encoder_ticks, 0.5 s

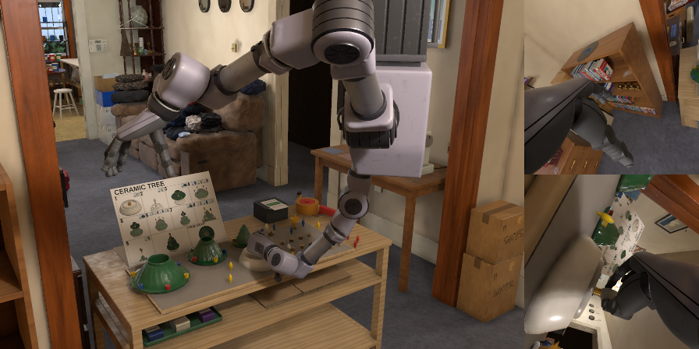R joints 1 0 39 -122 -65 67, 409 -378 959, 6 -99 -11, 99 4 14, 6, tips 16 31 124, 22 60 125, 5 45 63, -12 43 55, -28 41 51. L joints -5 128 127 86 -36 55, 488 386 1467, 0 0 -100, -100 0 0, 96, tips 15 12 123, 26 -105 124, 5 -106 125, -16 -106 122, -40 -102 103. Torso joints 803. Base. Camera 34 1327 1788, 20 -93 -31, -98 -21 0
2058,2050,2496,656,1305,2815,6,16,31,124,22,60,125,5,45,63,-12,43,55,-28,41,51,1990,3507,3497,3024,1642,2671,96,15,12,123,26,-105,124,5,-106,125,-16,-106,122,-40,-102,103,803,0,0,2048

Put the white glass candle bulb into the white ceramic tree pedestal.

2058,2049,2496,656,1305,2815,13,16,24,124,22,66,125,5,45,64,-12,43,56,-28,41,51,1991,3507,3497,3025,1641,2670,96,15,12,123,26,-105,124,5,-106,125,-16,-106,122,-40,-102,103,803,0,0,2048
